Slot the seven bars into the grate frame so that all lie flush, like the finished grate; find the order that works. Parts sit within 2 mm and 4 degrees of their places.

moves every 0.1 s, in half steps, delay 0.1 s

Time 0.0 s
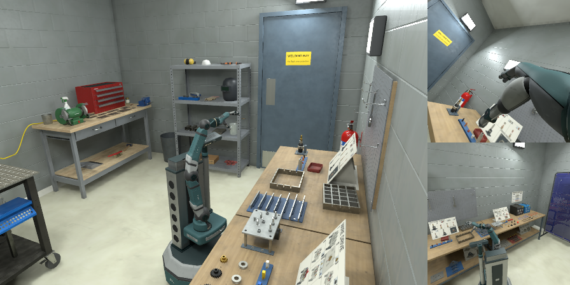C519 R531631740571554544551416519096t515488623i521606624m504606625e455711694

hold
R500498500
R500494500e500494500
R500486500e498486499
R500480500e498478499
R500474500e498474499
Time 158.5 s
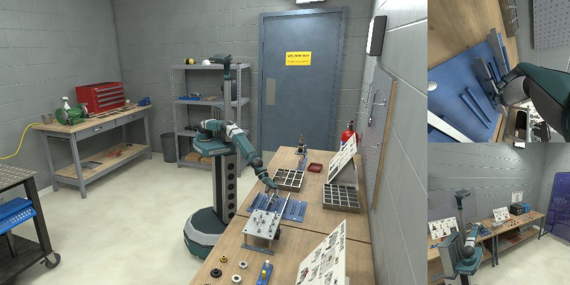C519 R576721618478585451591500459002t515538625i521554626m504555626e520636721

R499496502i499487495m500494497
R499486502
R499470502i498487494
R499444502
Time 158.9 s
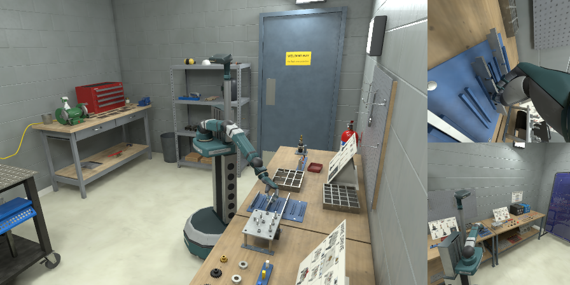C519 R576721618478585451591500459001t516539624i522554626m504555625e520635721

R496428499
R476426489497502500500
R451436478497506500500
R430462467496508502500
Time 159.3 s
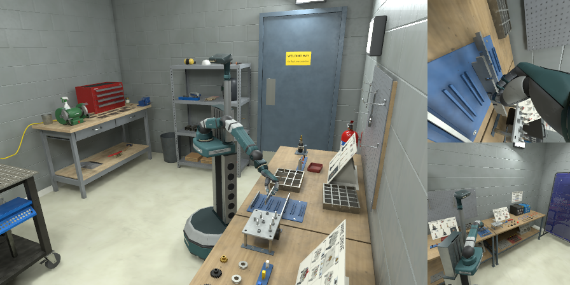C519 R574707617477584451591500458001t516539624i521554626m504555625e518626723

R416486459493508502500
R413498456492508504500
R413498456494508505500
R424498465495508504500
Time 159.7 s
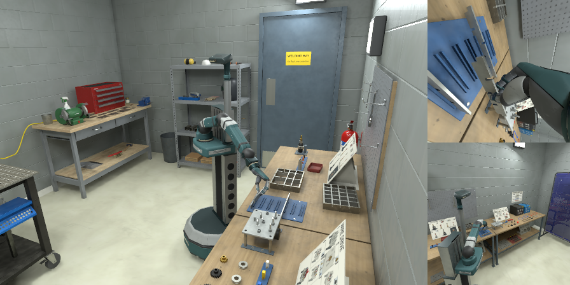C519 R558703609473581448588499453001t516539624i521554626m504555625e511623721

R441498472496506502500
R466498485
hold
hold
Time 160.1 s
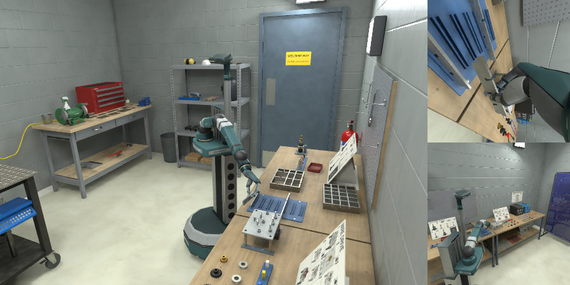C519 R545703603469579448586500449001t516539624i521554626m504555625e506623719

hold
R497498500
R497498500500500500500
R497498500
hold
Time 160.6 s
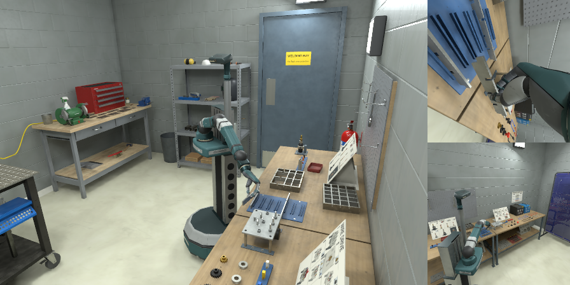C519 R545703603469579448586500449001t516539624i521554626m504555625e506623719

hold
hold
B501500501
B504500505
B509500509
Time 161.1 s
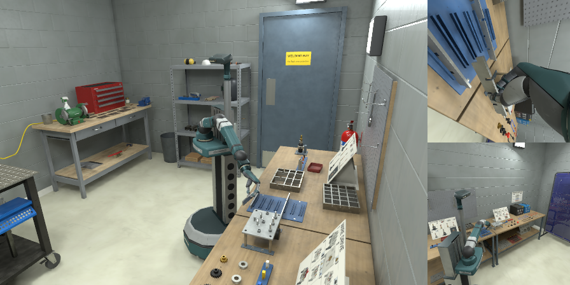C519 R545703603469579447586500450001t516539624i521554626m504555625e506623718

B514500512
B519500514
B524500517
B529500521
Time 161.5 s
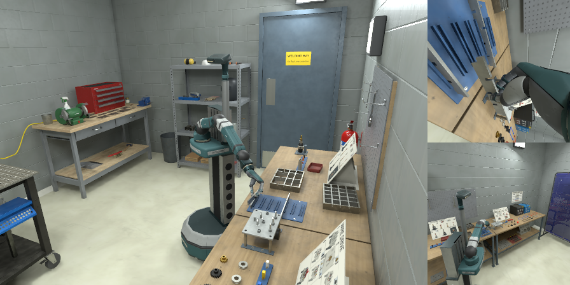C519 R552703604473579446589500455001t516539624i521554626m504555625e505623717

B533500524
R499498502 B538500529
B542500535
R502498501 B546500541
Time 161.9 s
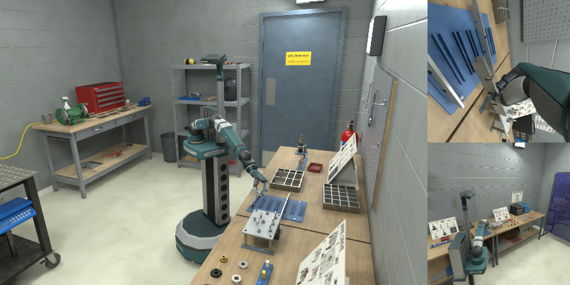C519 R558703605479579443594500465001t516539624i521554626m504555625e501623712

B550501546
B553501551
B556501555
B559502560
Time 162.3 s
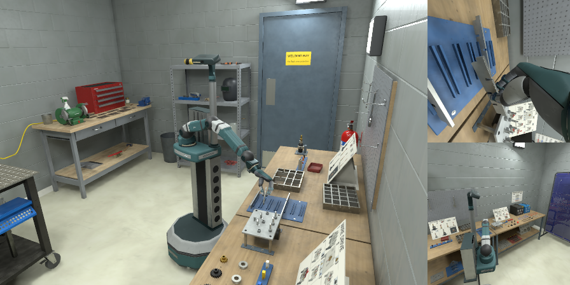C519 R567703606487579440598500480001t516539624i521554626m504555625e494623704

R502498501 B563502565
B565503567
B568503571
B569504573
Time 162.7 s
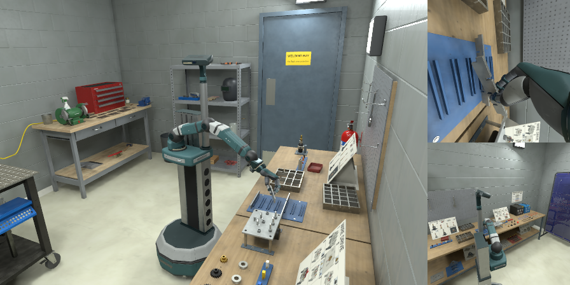C519 R579703611500579439600500499001t516539624i521554626m504555625e489623693

B571504575
R500498503 B572504576
B574505577
B574505579
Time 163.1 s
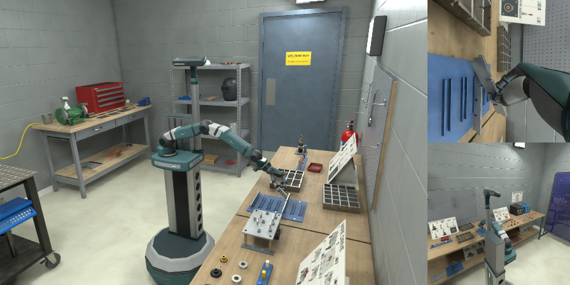C519 R592703620513579441598500522001t516539624i521554626m504555625e485623680

B575505578
B575505577
B574505577
R500498500 B573506576
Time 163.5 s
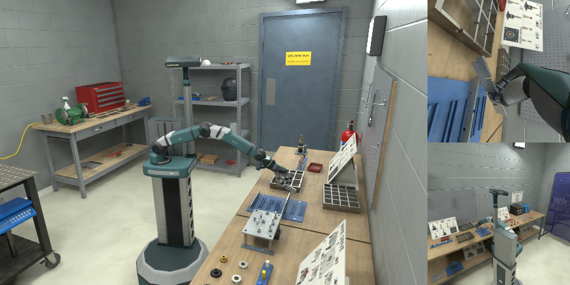C519 R602703633527579445590500544001t516539624i521554626m504555625e485623666

B573506575
B571505571
B569505569
B567505569
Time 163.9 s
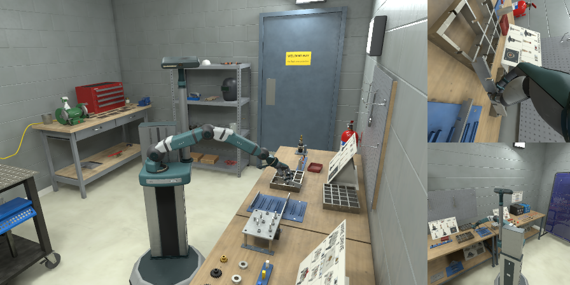C519 R610703646538579453578500563001t516539624i521554626m504555625e488623652

B565505566
B563504562
B560504559
B556504557
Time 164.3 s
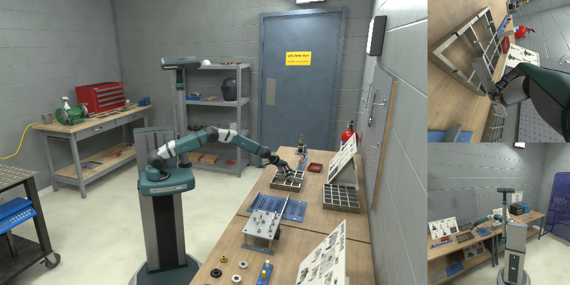C519 R613703659547579462563500577001t516539624i521554626m504555625e493623640

R499498502 B552504554
B549503548
B546503543
Rt501517494i499488495m500493497 B541502539
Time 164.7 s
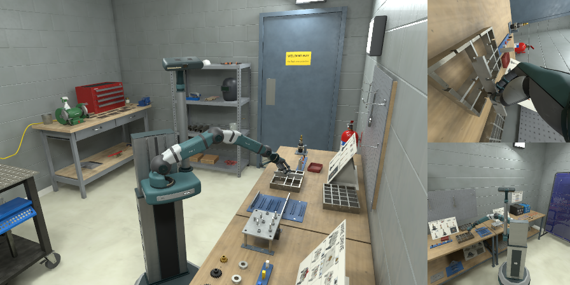C519 R614703671553579470549500587001t516539624i521554626m504555625e499623632

R499498502 B537502535
B532502530
B528501525
R500498497 B523501518
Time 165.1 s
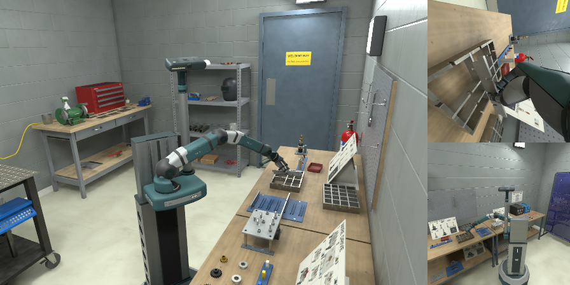C519 R614703680556579476539500592001t515538624i520554626m503554625e504623627

B518501514
B513501511
B508501507
hold
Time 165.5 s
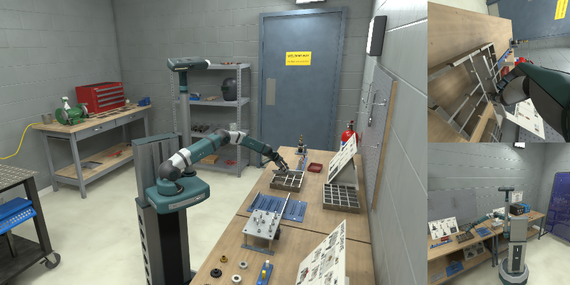C519 R614703681557579479535500594001t515538624i520554626m503554625e507623623

hold
hold
hold
hold
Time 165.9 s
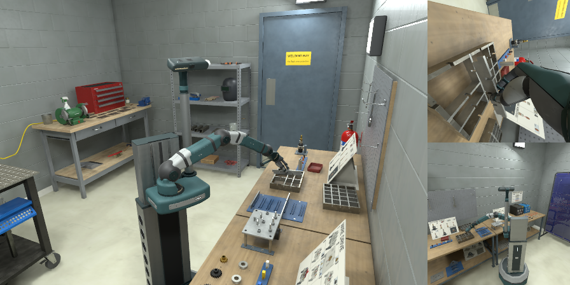C519 R614703681557579479535500594001t515538624i520554626m503554625e507623623

hold
hold
hold
hold
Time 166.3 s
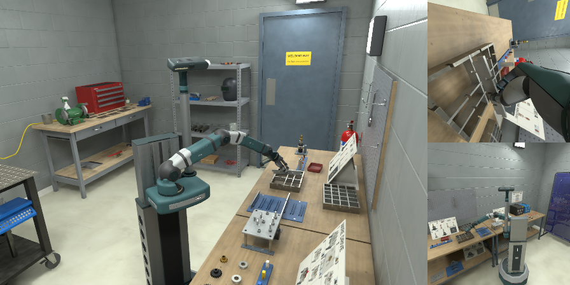C519 R614703682557579479535500594001t515538624i520554626m503554625e507623623

R491508488 B500500500
R486520479497500500500
R484526478
R489526484
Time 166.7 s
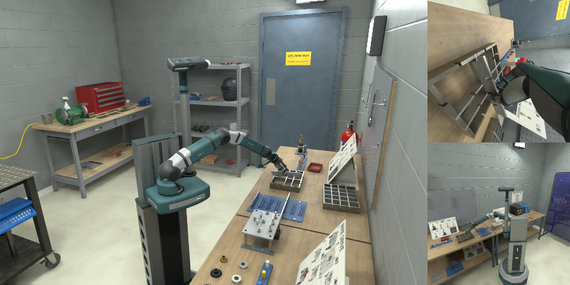C519 R612706679557579478535501594001t515538624i520554626m503554625e507622623

R492522491
R496516495
hold
R500500500
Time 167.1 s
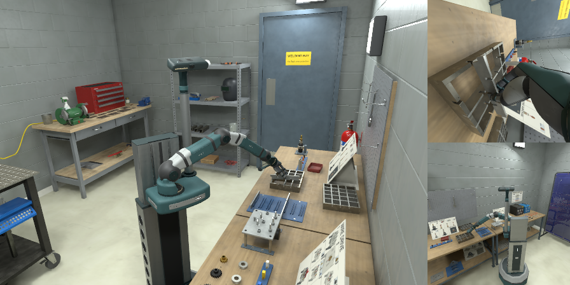C519 R611710677557579478535501594001t515538624i520554626m503554625e507622622

hold
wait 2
R498500499
R498502499
R498504499
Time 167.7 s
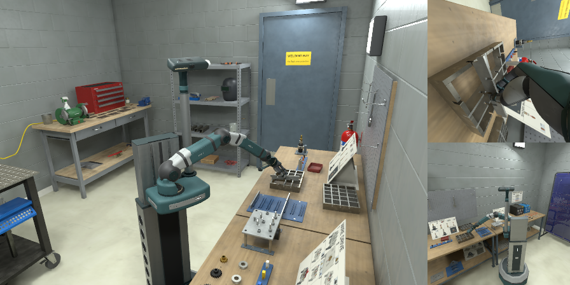C519 R611711677557579478535501594001t515538624i520554626m503554625e507622622

R500502500
R499500502
R498500499
R498500496
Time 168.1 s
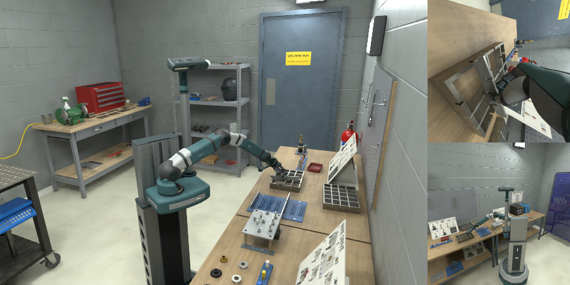C519 R611711678557579478535501594001t515538624i520554626m503554625e508623623

R498500499
R500500503t500517494m501495497
R500502500
R498500496
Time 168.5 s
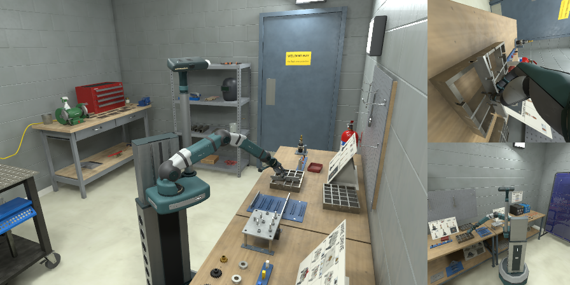C519 R611712678557579478535501594001t515538625i520554626m504554625e508623623

R498500496
R500500500
hold
R499498502
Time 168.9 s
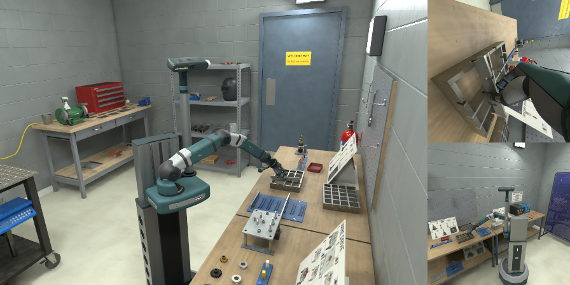C519 R611713677557579478535501594001t515539624i520554626m504554625e508624623

hold
hold
R499500502501500498500
R499502502502500497500
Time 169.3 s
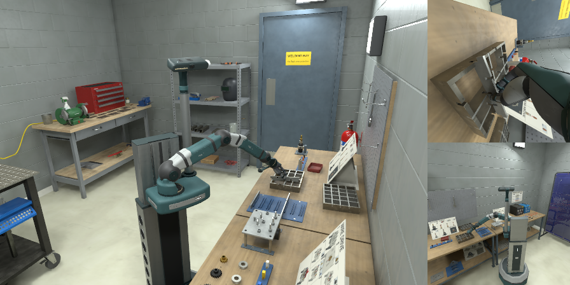C519 R611713677557579478535501594001t515539625i520554626m504554625e508624623

R498502499
R498502496
R497502498
R500504500
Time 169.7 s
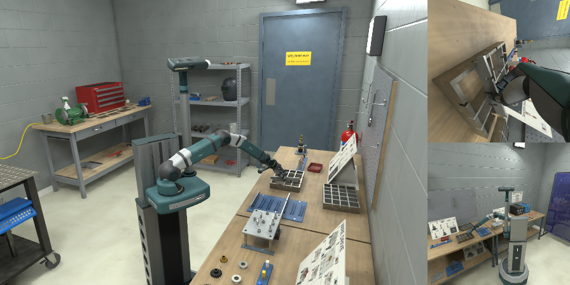C519 R611714677558579478535500594001t515539624i520554626m504554625e508624623

R500504500
R501506498
R501506498500500497500
R501506498
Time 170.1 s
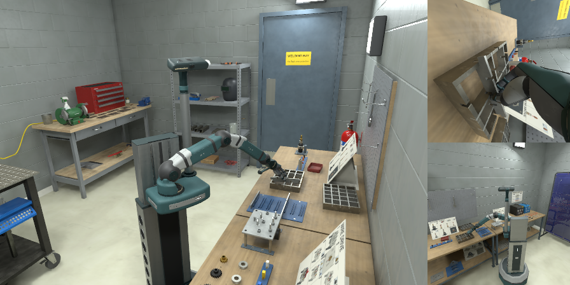C519 R611715677558578478535500594001t515539624i520554626m504554625e508625623

hold
hold
R500502500t500508497i500494498m500497498
Rt500501500i501500500m500499500
Rt500498500i500502500m500502500
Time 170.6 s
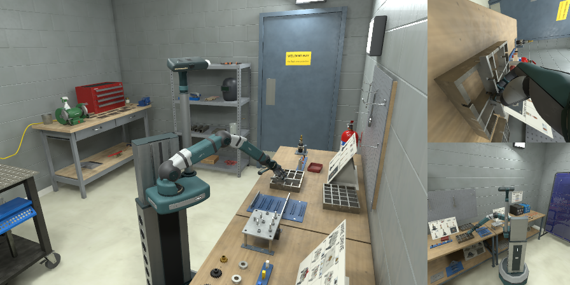C519 R611715677559578479535500594001t515538625i520554626m504554625e508625623

R501502498t500496500i499505500m500505500
Rt500495499i499507500m500507500
Ri500507500m500505500
Rt500498500i501506500
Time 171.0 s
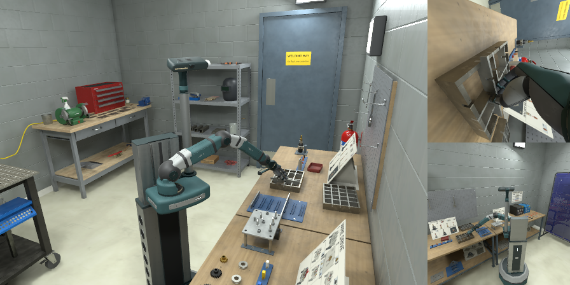C519 R611716677559578479535500594009t515534625i520557625m504559625e508625623

Ri501505500
Rt500501500i501504500
hold
R501496498i501501501
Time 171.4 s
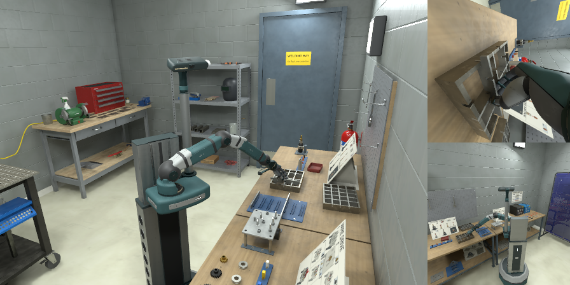C519 R611716677559578479535500594015t515532625i521563625m504561625e508625623

R504490498t500504499i500501500
R512492494498500499500t501508498i500497499m500498499
R521500489498500496500t501511497i499494498m500497499
R522510487498500496500t500497501i500498501m500500501
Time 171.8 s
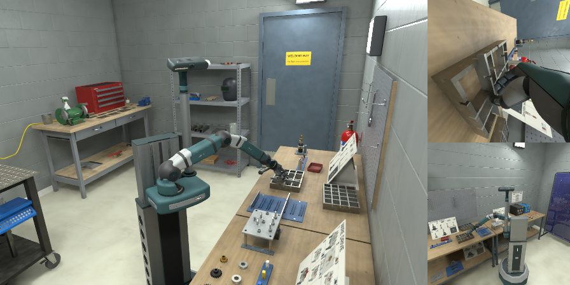C519 R612714676559578478535500594011t515536624i521563625m504561625e509626622

R516514492498500496500t500498501i500502501m500501501
R505514496t499492502i500501501
R501506498t500496501
hold
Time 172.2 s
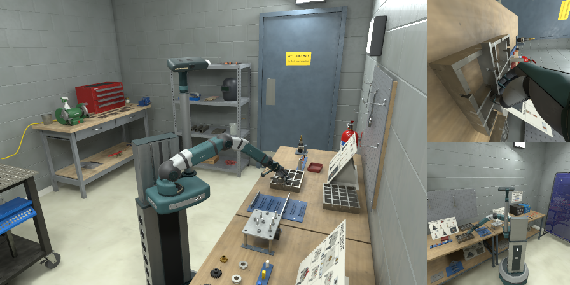C519 R616717675561576477535500594011t515536624i521562625m504560625e510629622

Rt500499500i500499500
hold
R500498500t500506500i500495500m500495500
R499496502t500505500
Rt500505500i500495500m500495500
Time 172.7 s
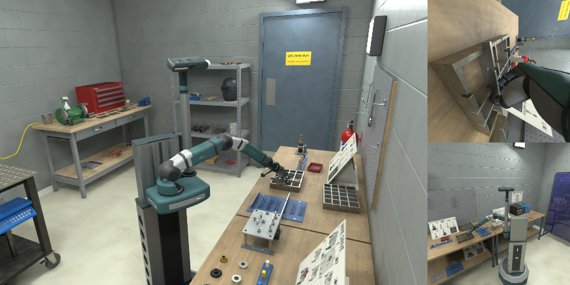C519 R616717675561576477535500594009t515535625i521559625m504558626e510629622

Rt500505500i500495500m500494500
R498498499t500503500i500499500m500499500
Rt500507497i500496498m500498498
R498496499t501513495i499491496m501496497
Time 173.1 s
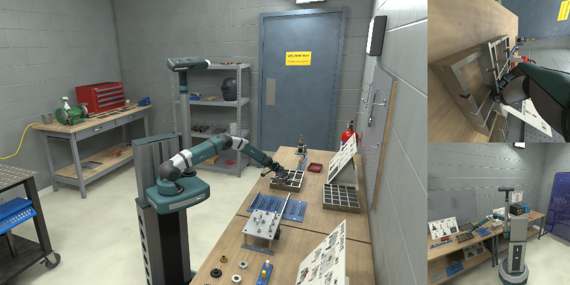C519 R616717675561576477535500594003t515538625i521557626m504556626e510629622

R500492500t502518492i499487494m501493496
R500490500t502516493i499488495
Rt501516494m500493497
hold
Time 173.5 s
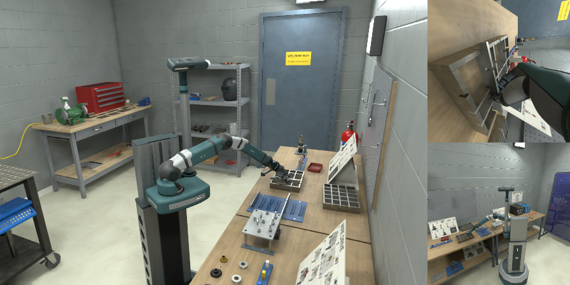C519 R616716675561576477535500594001t516540624i521555625m505555625e510628622

hold
R501496498
R504496498
R505498496499500502500
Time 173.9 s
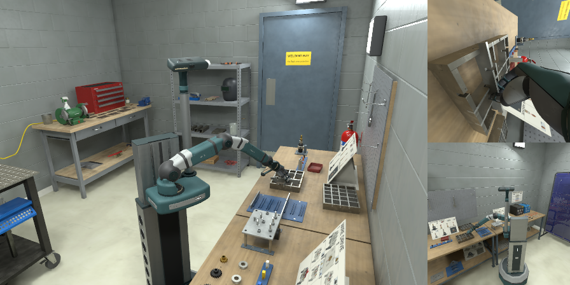C519 R616716675561576477535500594001t516539624i521555625m504555625e510628622

R505498496
R504498498
R504498498498500499500
R505498496
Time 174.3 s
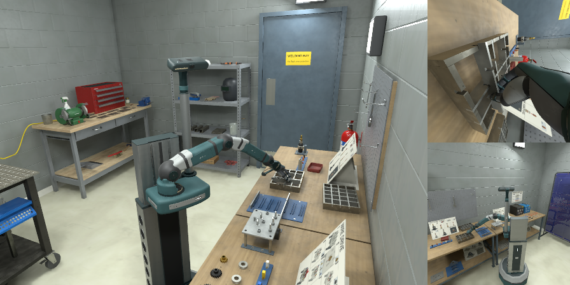C519 R617716674560576476535501594001t516539624i521555625m504555625e511629622

R505500496
R501504498
R501506498
hold
